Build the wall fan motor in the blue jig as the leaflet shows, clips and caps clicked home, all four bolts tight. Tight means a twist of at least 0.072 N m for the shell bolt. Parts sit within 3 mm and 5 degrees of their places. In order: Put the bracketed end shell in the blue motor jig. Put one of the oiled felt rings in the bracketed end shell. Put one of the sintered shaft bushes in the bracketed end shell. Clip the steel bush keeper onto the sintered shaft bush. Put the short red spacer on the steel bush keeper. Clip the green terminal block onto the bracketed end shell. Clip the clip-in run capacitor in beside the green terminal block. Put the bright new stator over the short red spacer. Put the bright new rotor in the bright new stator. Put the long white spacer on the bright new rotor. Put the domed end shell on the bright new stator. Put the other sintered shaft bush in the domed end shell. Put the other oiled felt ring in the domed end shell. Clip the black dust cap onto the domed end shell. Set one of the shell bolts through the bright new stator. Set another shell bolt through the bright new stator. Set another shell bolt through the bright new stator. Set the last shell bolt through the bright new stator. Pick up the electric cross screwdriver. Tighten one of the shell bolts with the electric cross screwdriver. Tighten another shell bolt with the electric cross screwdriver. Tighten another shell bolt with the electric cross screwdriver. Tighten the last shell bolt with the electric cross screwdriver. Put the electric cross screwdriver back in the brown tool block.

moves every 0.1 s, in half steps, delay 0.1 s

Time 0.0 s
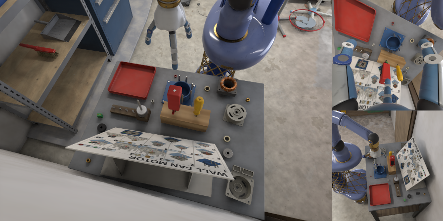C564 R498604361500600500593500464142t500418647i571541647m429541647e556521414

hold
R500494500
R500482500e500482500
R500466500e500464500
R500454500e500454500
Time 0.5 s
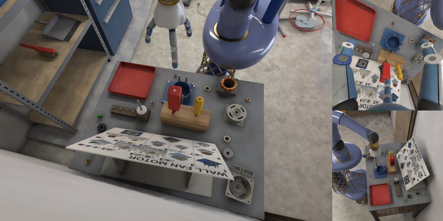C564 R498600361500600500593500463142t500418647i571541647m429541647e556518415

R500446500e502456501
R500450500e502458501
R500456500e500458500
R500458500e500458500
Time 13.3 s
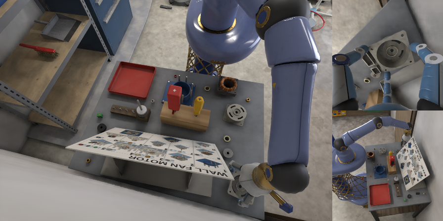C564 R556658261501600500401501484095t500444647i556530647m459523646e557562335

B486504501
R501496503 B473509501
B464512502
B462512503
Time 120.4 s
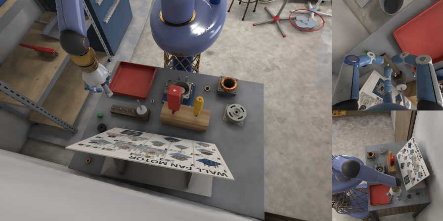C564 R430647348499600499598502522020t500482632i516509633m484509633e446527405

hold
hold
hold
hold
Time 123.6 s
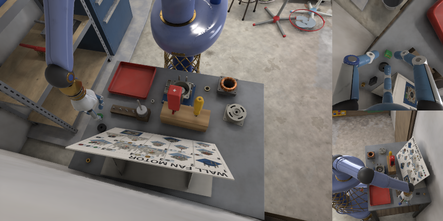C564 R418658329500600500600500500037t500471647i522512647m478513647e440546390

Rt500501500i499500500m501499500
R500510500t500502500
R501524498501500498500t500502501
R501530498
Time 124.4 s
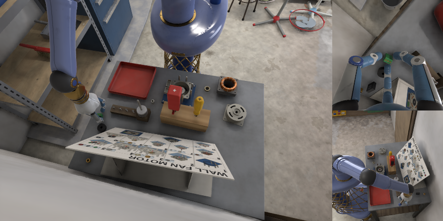C564 R418665329501600501600499500030t500477647i520512647m480511647e439551388

hold
Rt500502500i499499500m502499500
Rt500505500i496497500m505497500
Rt500505500
Rt500505500i495498500m505497500
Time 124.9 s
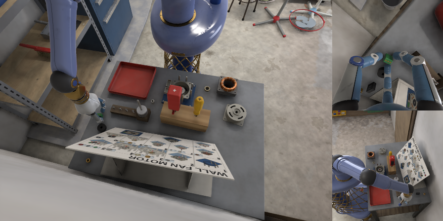C564 R418665329501600501600499500027t500479647i519511647m482511647e439551388

Rt500505500i495498500m505497500
Rt500505500i495498500m505497500
Rt500505500i495497500m505497500
Rt500503498i496497497m505497497
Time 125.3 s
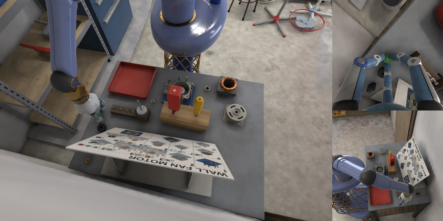C564 R418665329501600501600499500016t500485647i514508647m487508648e439551388

Rt500505496i493495495m508495494
Ri493496495
Rm507497496
Rt500505498i493497497
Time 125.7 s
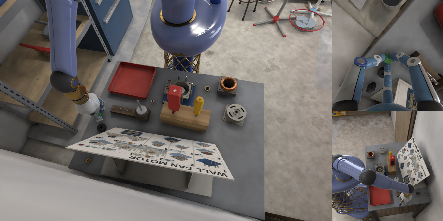C564 R418665329501600501600499500013t500485646i514507646m488507646e439551388

hold
hold
R500492500
R500482500
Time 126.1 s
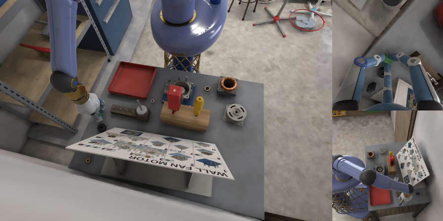C564 R418665329501600501600499500013t500486646i514507646m488507646e439551388

R500478500
R500480500
R500488500
R500494500
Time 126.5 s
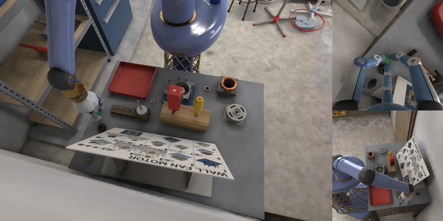C564 R418661329501600501600499500013t500486646i514507646m488507646e440548389

hold
hold
hold
R508482503500508500500
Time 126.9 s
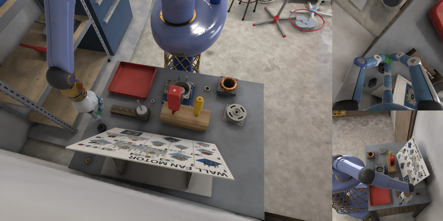C564 R418660329501600501600499500013t500486646i514507646m488507646e440548389

R519468508501516498500
R537464513501524498500
R551470517501532498500
R557478519502536497500
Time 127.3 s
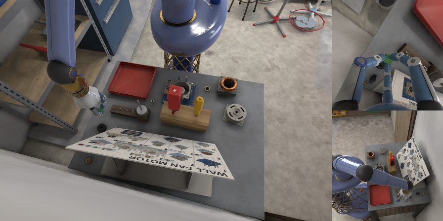C564 R425654331501600501599499484013t500486646i514507646m488507646e444539390

R554484519503536495500
R551488517503536495500
R549490516502538497500
R548492515502538497500
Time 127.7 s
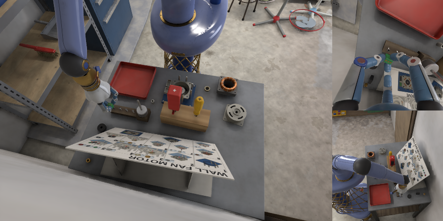C564 R436651335504600501590497458013t500486646i514507646m488507646e450532390

R548494515503536495500
R545494515505536496500
R543494514504536498500
R543494514504538498500
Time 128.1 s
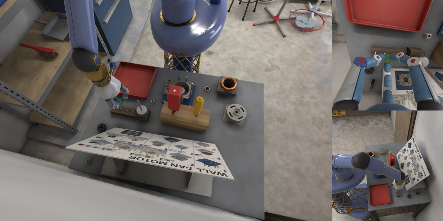C564 R446650338506600502576497435013t500486646i514507646m488507646e455527390

R542494516503538495500
R542496513503536495500i492498496m506497497
R542496513505536496500
R543496514506536499500
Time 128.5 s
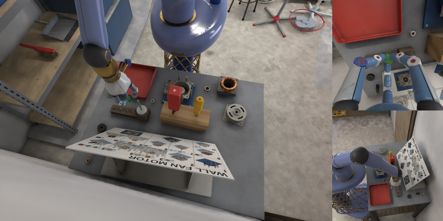C564 R455649341509600503555497417013t500486646i513508646m487507646e460523389

R543494514504536498500
R543494514505538496500
R542496516505538496500
R545496515507536497500
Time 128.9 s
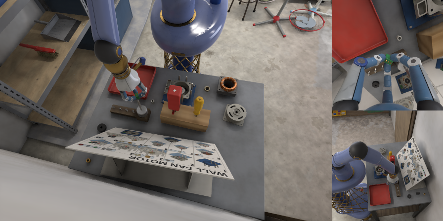C564 R463648344511599503534499406013t500486646i513508646m487507646e465520389

R547494516507536497500i494496497m507497497
R549494516507536497500
R551496517507536497500
R553496518507536497500
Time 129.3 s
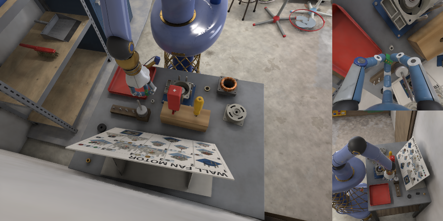C564 R473647347514599505508504400013t500486646i513508646m487507646e471517388

R557496519507536497500
R563500520507534497500
R565502521504532498500
R553508518504522498500
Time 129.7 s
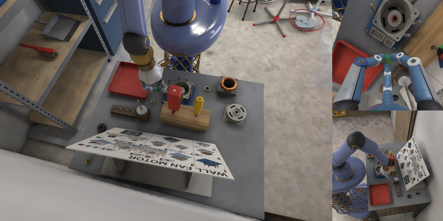C564 R486647351516599505482508402013t500486646i513508646m487507646e478514387

R534512513503512499500
R516510505
hold
hold
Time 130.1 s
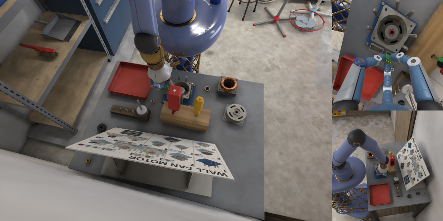C564 R492649353516599505474509404013t500486646i513508646m487507646e482513386

R500500500
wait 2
R503504499501496503500
R504508498501492506500
R504508498501494506500
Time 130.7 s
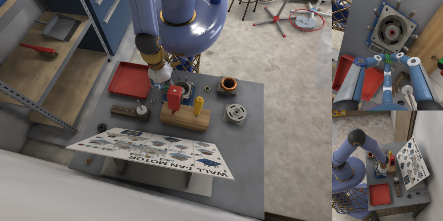C564 R492650353515599506477509403013t500486646i513508646m487507646e483514384

R501506498m508498497
hold
hold
R500500500
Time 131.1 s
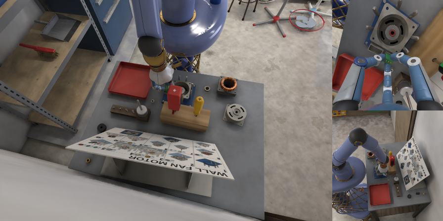C564 R492650353513599506477509403013t500486646i513508646m487507646e483514383

R497500501
R497500498
R497500498
R498502499499500504500
R502502501496500509500
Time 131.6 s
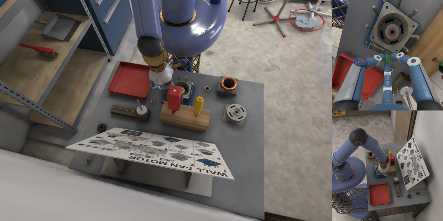C564 R492651353513599506477509403013t500486646i513508646m487507646e484514383

R504502501494500513500i493498497
R505502503493500514500
R506502502493500514500
R506502502495500511500
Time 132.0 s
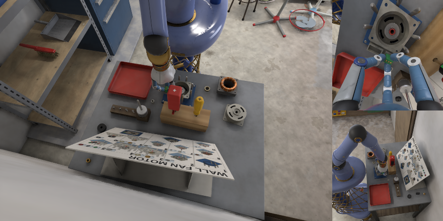C564 R492651353504600502477503403013t500486646i513508646m487507647e492513382

R504500501497500508500
hold
R502500501
hold
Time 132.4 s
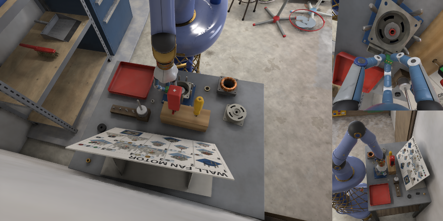C564 R493651353499600501477500403013t500486646i513508646m487508647e496512382

hold
R500502500
R499502502499498502500
R499502502
R500502500497500501500t500502499i494498498m506497497
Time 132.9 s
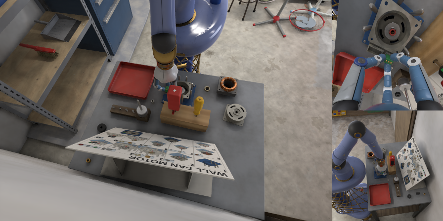C564 R493652353499600500478500403013t500487646i513508646m487508647e496513382

R500502500497500501500t500501500i498499499m502499499
Rt500499500i501500500m499500500
Rt500499500i501501500m499501500
Rt500498500i501501500m499501500
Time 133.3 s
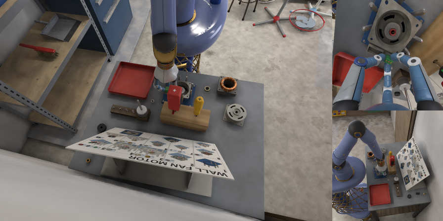C564 R493652353498600499477498403015t500486646i514508646m486508647e496513381

Rt500497500i502501500m498502500
Rt500496500i503502500m497502500
Rt500496500m496502500
Rt500497500i502501500
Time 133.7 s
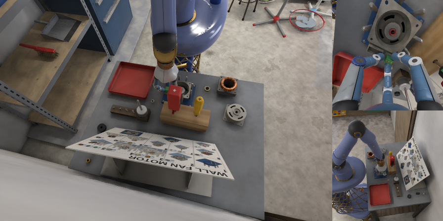C564 R493652353498600499478498403020t500482646i516510646m484509647e497513381

hold
R500498500t500499500
R500486500
R502474501
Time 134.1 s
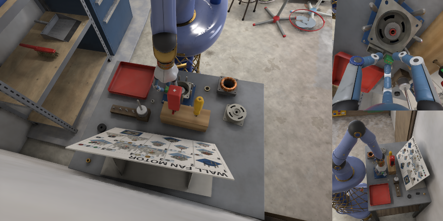C564 R493651353498600499478499403026t500479646i518511646m481511647e497512382

R501470503
R499476502
R500486500
hold
